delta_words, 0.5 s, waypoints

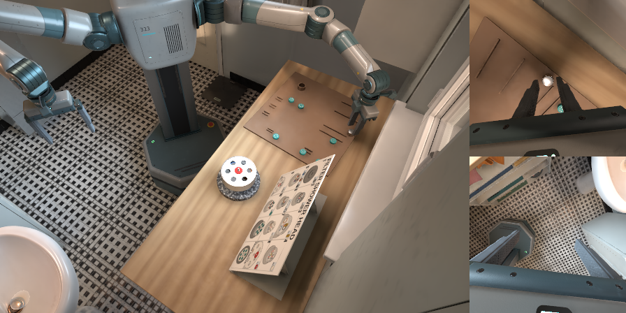R -566 837 642, 0 100 0, -94 0 -35, 128. L 487 1035 816, 0 100 0, 18 0 -98, 41. Base. Camera 1088, -1 84 55, 100 1 0

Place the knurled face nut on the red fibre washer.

R right 0 tipaway 0 L down 24 tipaway 0 B500500500
